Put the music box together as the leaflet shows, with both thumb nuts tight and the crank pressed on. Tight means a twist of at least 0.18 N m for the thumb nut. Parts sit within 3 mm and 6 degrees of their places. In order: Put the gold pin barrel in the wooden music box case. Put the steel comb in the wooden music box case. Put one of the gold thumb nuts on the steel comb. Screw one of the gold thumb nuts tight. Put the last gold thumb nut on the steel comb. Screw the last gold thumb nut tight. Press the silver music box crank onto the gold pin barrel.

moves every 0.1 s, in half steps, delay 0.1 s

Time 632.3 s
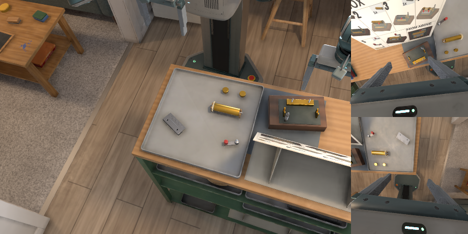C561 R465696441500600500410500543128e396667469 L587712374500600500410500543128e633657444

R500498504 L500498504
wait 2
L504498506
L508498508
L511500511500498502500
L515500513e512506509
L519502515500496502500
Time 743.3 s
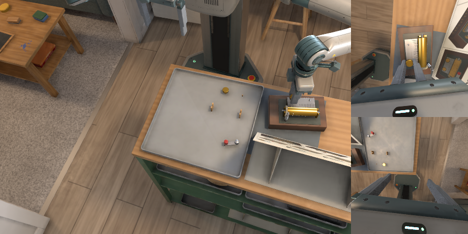C561 R465696441500600500410500543128e395665468 L574757398500600501493501400024e646711438

L500498502500568500500
L500500502500576500500
L500500502500572500500
L498500502500562500500
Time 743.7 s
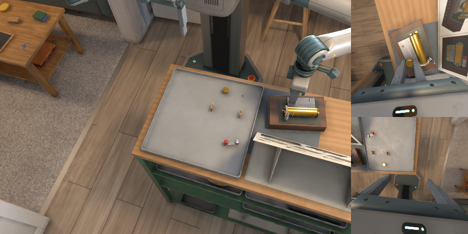C561 R465696441500600500410500543128e395665468 L574757398500600501459501409025e646711439

L498498502500544500500
hold
hold
hold
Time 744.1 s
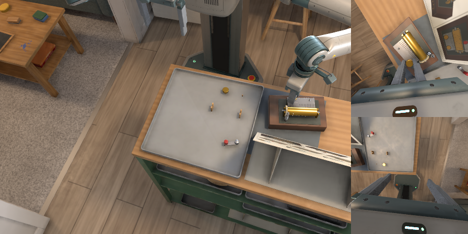C561 R465696441500600500410500543128e395665468 L574757398500600501439501421024e645712438

L500498502
L500498502498502500500
hold
hold
L500498502500506500500
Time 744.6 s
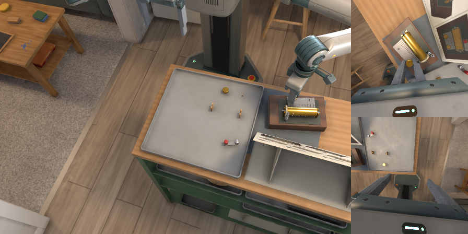C561 R465696441500600500410500543128e394665468 L574757398500600501438501422024e646712438

L500498502500512500500
L500498502500520500500
L500498502500526500500
L500498502498526500500
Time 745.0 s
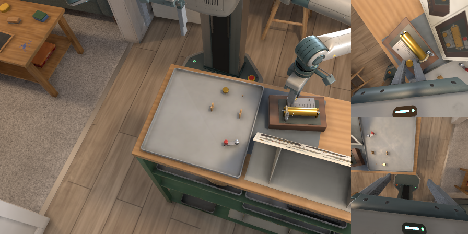C561 R465696441500600500410500543128e394665468 L574757398500600501433501426024e646712438

L500498502498522500500
hold
L498498502500508500500
hold
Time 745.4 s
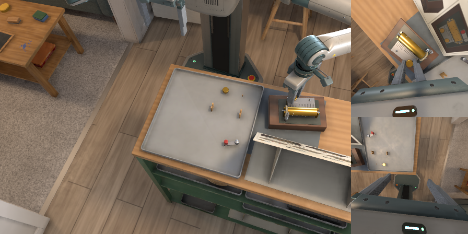C561 R465696441500600500410500543128e395665468 L574757398500600500426500433024e646711439

hold
hold
L500498502500508500504
L500498502500516500500
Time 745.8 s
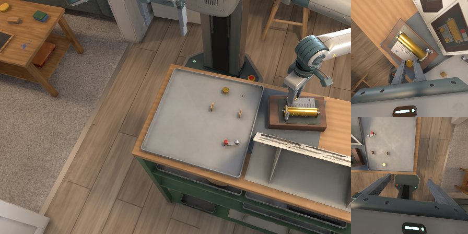C561 R466696441500600500410500543128e395665468 L574757398500600500425500434024e646712439

L500498502500526500500
L500498502500534500500
L500498502500540500500
L500498502500542500500
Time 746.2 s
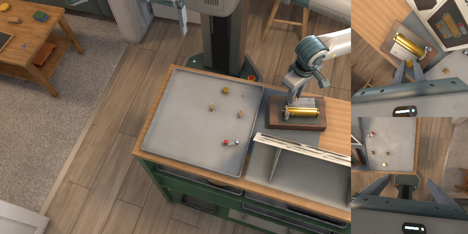C561 R465696441500600500410500543128e394665468 L574757398500600500417500444024e646712439

L498500504500536500500
L498500504500530500500
hold
hold
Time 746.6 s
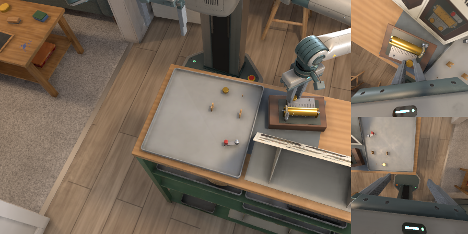C561 R465696441500600500410500543128e395665468 L574757398500600500408500461024e646712439

hold
hold
hold
L500500504500506500500
L500500504500512500500
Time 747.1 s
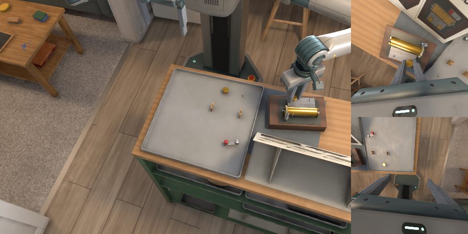C561 R465696441500600500410500543128e395665468 L574757398500600500407500463024e646712438

L500500502500520500500
L498500502500526500500
L498500502500526500500
L498500502500524500500
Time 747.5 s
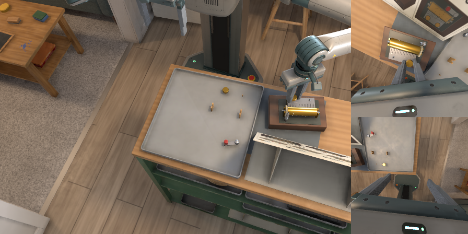C561 R465696441500600500410500543128e394665468 L574757398500600500405500469024e646712439

hold
hold
hold
hold
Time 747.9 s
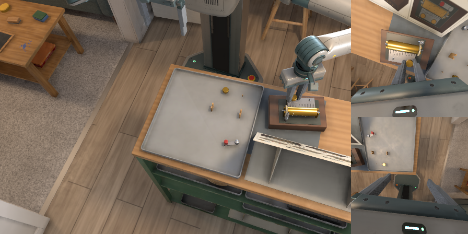C561 R465696441500600500410500543128e395665468 L574757398500600501402500480024e645712438

L500500504498512500500
L500500502498522500500
L500500502500540500500
L500500502500550500500
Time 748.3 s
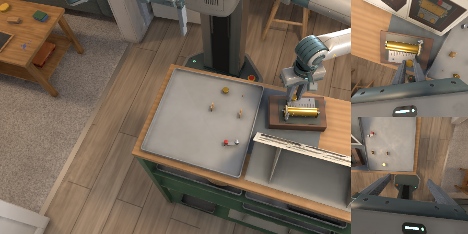C561 R465696441500600500410500543128e395665468 L574757398500600500401500483024e646712439

L500500502500552500500
L500500504500544500500
L500500504500530500500
hold
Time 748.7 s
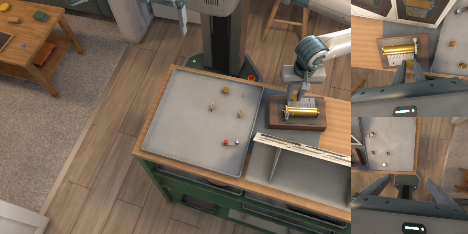C561 R465696441500600500410500543128e395665468 L574757398500600500400500507024e646712439

hold
hold
hold
L500500504500510500500
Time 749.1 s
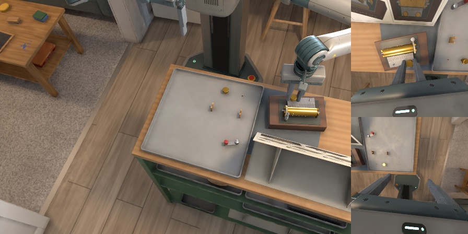C561 R465696441500600500410500543128e395665468 L574757398500600500401500517024e646712439

L500500504500522500500
L500500504500540500500
L500500502500552500500
L500500502500552500500
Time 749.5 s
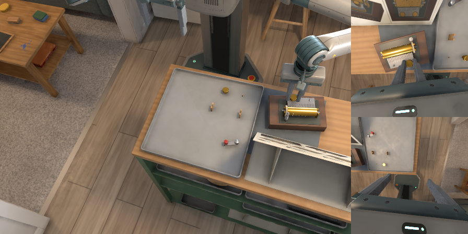C561 R465696441500600500410500543128e395665468 L574757398500600500403500525024e646712439

L500500502500544500500
hold
L500500504498516498500
hold
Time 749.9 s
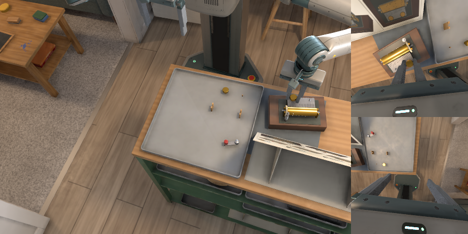C561 R465696441500600500410500543128e395665468 L574757398500600500412500547024e646712439

hold
L500498502500502500500
hold
hold
hold
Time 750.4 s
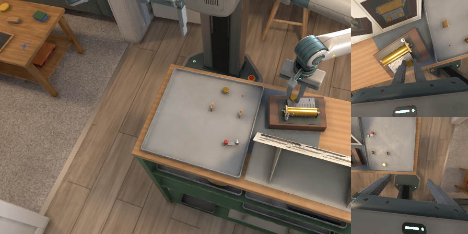C561 R465696441500600500410500543128e395665468 L574757398500600500414500551024e646712438

L500498504500504500500
L500498504500510500500
L500498504500520500500
L500498502500526500500
L500498502500526500500
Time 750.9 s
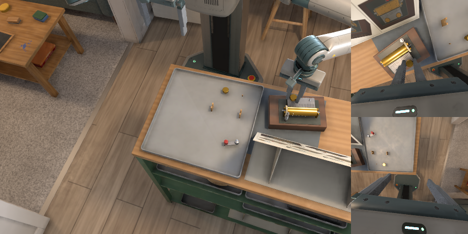C561 R465696441500600500410500543128e395665468 L574757398500600500417500556024e646712439

L500498502500522500500
hold
hold
hold
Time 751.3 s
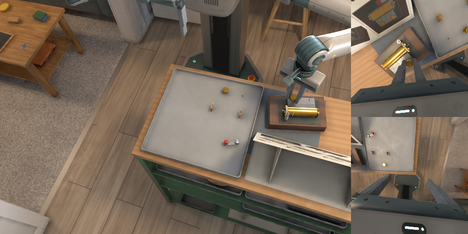C561 R465696441500600500410500543128e395665468 L574757398500600500424500565024e646712438

hold
L500498502500506500490
L500498502500514500500
L500498502500522500500
L500498502500528500500
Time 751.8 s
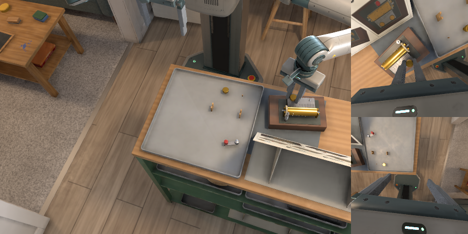C561 R465696441500600500410500543128e395665468 L574757398500600500425500567024e646712438

L500498502500528500500
L500498502498526500500
hold
hold
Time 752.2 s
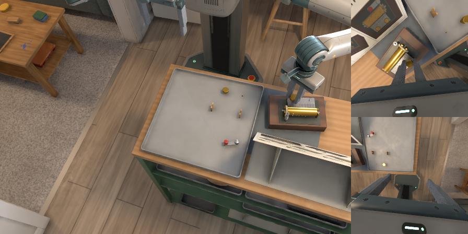C561 R465696441500600500410500543128e395665468 L574757398500600500435500576023e646712438

hold
hold
hold
L500498502500502498514
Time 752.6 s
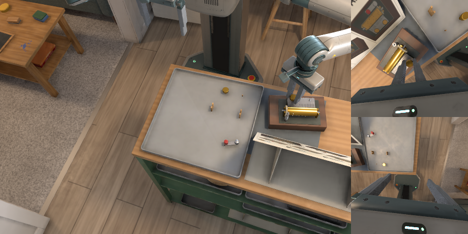C561 R465696441500600500410500543128e395665468 L574757398500600500438500578023e646712439

L500498502500502498511
hold
L500498504
L500498504
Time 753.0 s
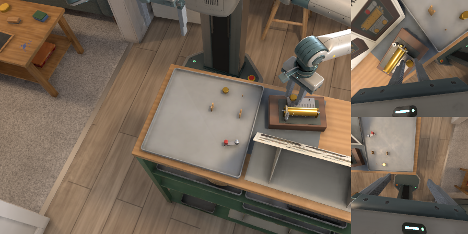C561 R466696441500600500410500543128e395665468 L574757398500600500439500579034e645713438

hold
hold
L500494502e494520494
L498486502500500500503
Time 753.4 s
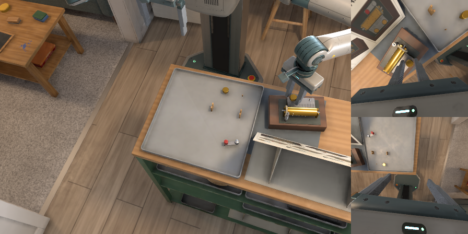C561 R465696441500600500410500543128e394665468 L575757398500600500439500579034e645712438

L496476504500498500500
L492468506500494500504
L481464511500488500500e483504477
L469464516500480500503
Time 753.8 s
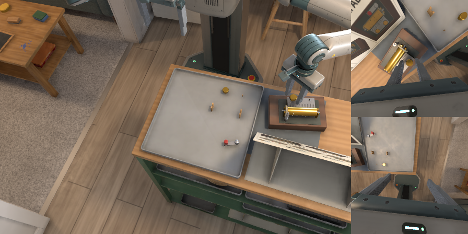C561 R465696441500600500410500543128e395665468 L574755398500600500438500579041e644715437

L455470523500470500500e468504460
L440478529500462500500e461506452
L428488532500458500500e455502447
L420494535500456500500e447500443
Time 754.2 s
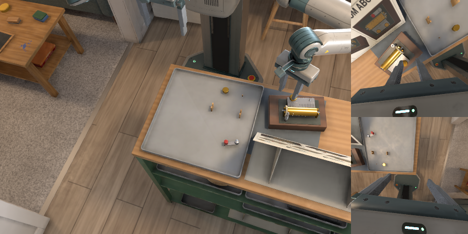C561 R465696441500600500410500543128e395666468 L568750401500600500428500569044e640716431

L410502539500456500500e441496439
L403508543500454500505e436490436
L399514542500454500500e430486436
L397514542500454502497e426478436
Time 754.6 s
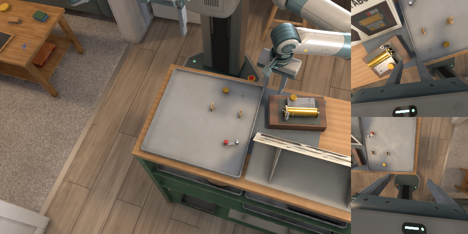C561 R465696441500600500410500543128e395666468 L554750406501600500413501549049e631715421

L397516542500454502500e421472437
Re502506498 L397518544500454502500e417470439
L401516542500454502500
L403518543502456502500e409478447
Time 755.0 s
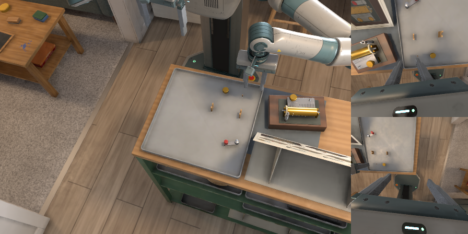C561 R465696441500600501410500543128e396667469 L538753412501600499403501526046e618712411

Re498502496 L413524541502462502500e416482455
L426528536500466500500
L440532529500474502500
L450540525500478502500
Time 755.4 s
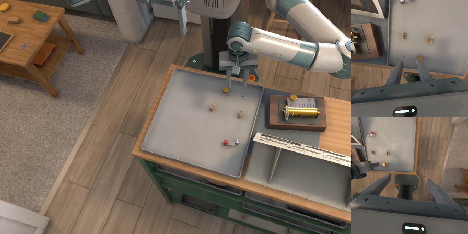C561 R465696441500600500410500543128e395666469 L525757418501600500400501506046e604708403

L463540520500484502500
L469536516500488500500
L477528513500492500500
L483518509500494500500
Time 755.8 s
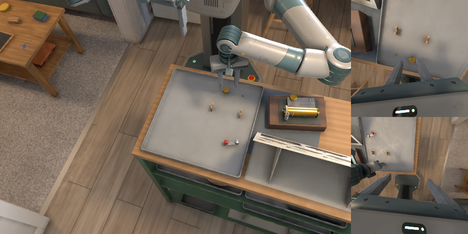C561 R465696441500600500410500544128e395666468 L517763421501600500400501493046e597711400

L490510505
hold
L498500504
hold
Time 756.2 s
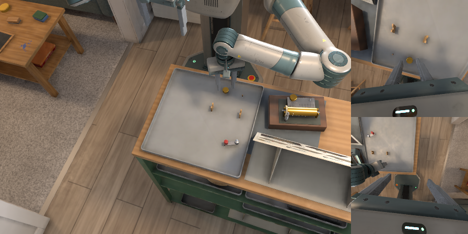C561 R465696441500600500410500543128e395666468 L515766422501600500400501490046e595713399

hold
L500504504500500500503
L500512502500500500493
L500522502500500500493
L500528502
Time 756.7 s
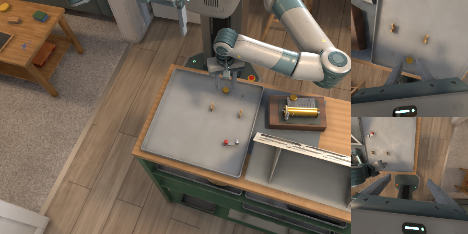C561 R465696441500600500410500543128e395666468 L515767422501600500400501490049e595714399

L498528502500500500494
L498524504
L498516504
hold
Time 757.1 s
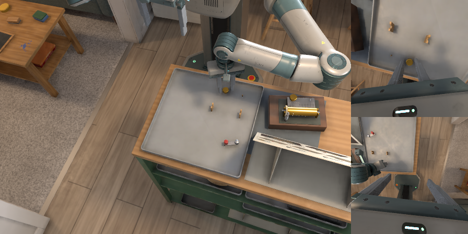C561 R465696441500600500410500543128e395666468 L515772422501600501400501490036e595716399

hold
L500498502498500500493
hold
L500498502500500500493
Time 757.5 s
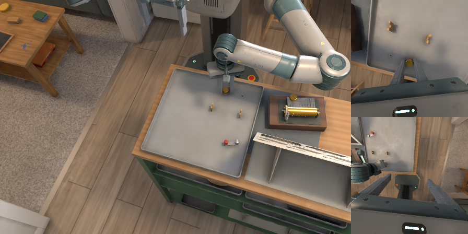C561 R465696441500600500410500543128e395666468 L515773422501600500400501490029e595717399

hold
L500498502500500500493
hold
L500498502500500500493
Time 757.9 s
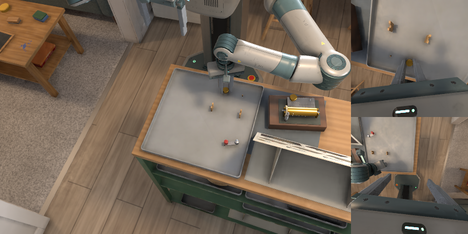C561 R465696441500600500410500543128e395666468 L515773422501600500400501490024e595717400

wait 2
L498494502500498500500
L498490502498496500500
L498482502498492500500
L500474504500488500500
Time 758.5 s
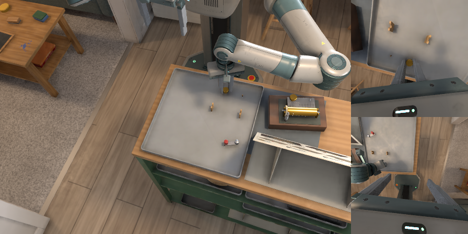C561 R465696441500600500410500543128e395666468 L515772422500600500401500489024e595717400

L506466500500482500500
L514458497500476500500
L528452494500470500500
L541448490500464500500
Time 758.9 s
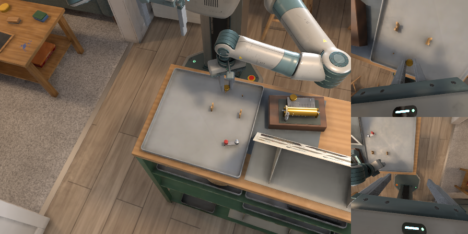C561 R465696441500600500410500543128e395666468 L516767422500600500402500479024e596714399

L553444487500458500500
L561444483500454500500
L565442482500450500500
L567442482500450498500
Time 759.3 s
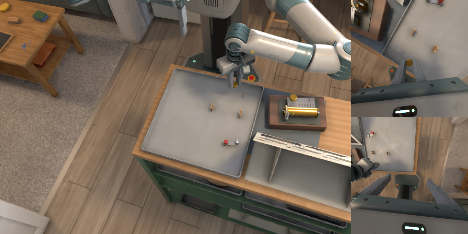C561 R466696441500600500410500543128e395666468 L525758419500600500410500457024e605709403

L569446480500450498500
L573454478500450498500
L577466476500450500500
L582474475500450500500
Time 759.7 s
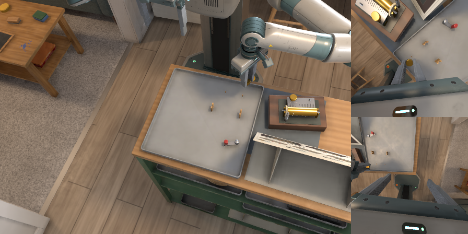C561 R465696441500600500410500543128e395666468 L536751416500600500425500434024e616704409

L586482473500450500500
L588486471500450498500
L590492471500450498500
L590494471498450498500
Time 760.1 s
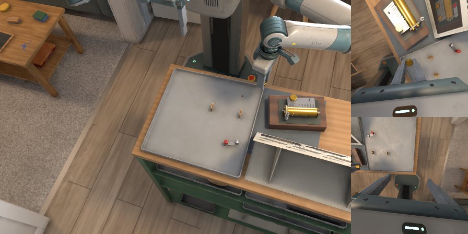C561 R466696441500600500410500543128e395666468 L550748411500600501446501416024e629704419

L590494471498450498500
L592492471498450498500
L592492471500450500500
L592492471500450500500
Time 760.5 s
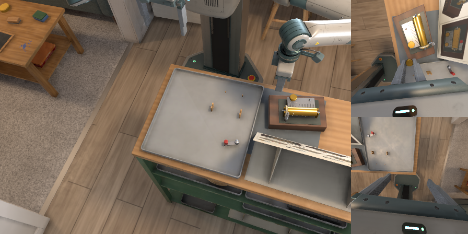C561 R465696441500600500410500543128e395666468 L564747406500600501471501404024e640704431

L590494471498450500500
L586494471498452498500
L578500472498452498500
L569504476500454498500
